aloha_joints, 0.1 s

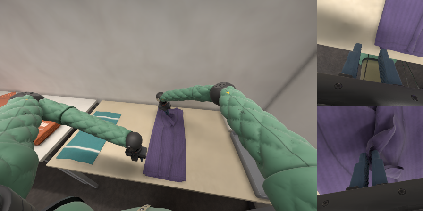R joints 84 4 -121 61 -91 76 -120, 891 26 73, 0 -33 -94, 0 -94 33, 7. L joints 78 51 -118 141 54 -74 96, 407 174 141, 0 0 -100, -1 -100 0, 29. Torso joints 855. Base. Camera 150 16 822, 75 10 -66, 13 -99 0
[1.362, 0.898, -2.060, 2.465, 0.951, -1.291, 1.683, 0.27, 1.459, 0.066, -2.111, 1.058, -1.589, 1.324, -2.092, 0.07, 0.855, 0.000, 0.000, 0.000]

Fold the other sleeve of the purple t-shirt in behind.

[1.362, 0.897, -2.059, 2.465, 0.951, -1.292, 1.684, 0.27, 1.443, 0.018, -2.131, 1.006, -1.599, 1.355, -2.086, 0.07, 0.855, 0.000, 0.000, 0.000]
